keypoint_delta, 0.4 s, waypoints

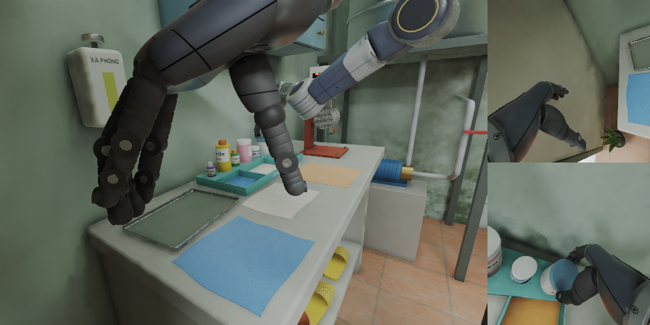R 85 213 1095, 0 100 0, -62 0 78, 63, tips 15 7 124, 24 86 125, 6 85 125, -10 43 56, -22 42 51. L -23 67 165, 0 100 0, 100 0 6, 96, tips 15 12 123, 21 -106 124, 4 -106 125, -13 -107 122, -28 -104 102. Base. Camera 312, -2 29 96, 100 5 0

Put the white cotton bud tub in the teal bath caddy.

R500508500492500511510500488t502523498i499489499m500487498r500500500l500500500 L500500500500500499500500499 B500500500
